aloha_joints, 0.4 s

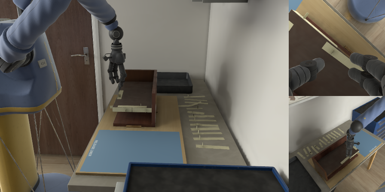R joints 130 25 -114 127 -64 25 63, 571 -39 214, 0 0 -100, -61 79 0, 44, tips 0 -34 176, 15 33 178, -15 33 178. Torso joints 609. Base. Camera 815 -1462 649, -6 94 -34, 100 7 0
[2.267, 0.435, -1.985, 2.217, -1.113, 0.434, 1.093, 0.29, 0.000, -0.034, 0.176, 0.015, 0.033, 0.178, -0.015, 0.033, 0.178, 0.609, 0.000, 0.000, 0.000]

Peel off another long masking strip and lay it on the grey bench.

[2.245, 0.444, -2.011, 2.236, -1.101, 0.388, 0.957, 0.29, 0.000, -0.034, 0.177, 0.015, 0.033, 0.178, -0.015, 0.033, 0.179, 0.609, 0.000, 0.000, 0.000]
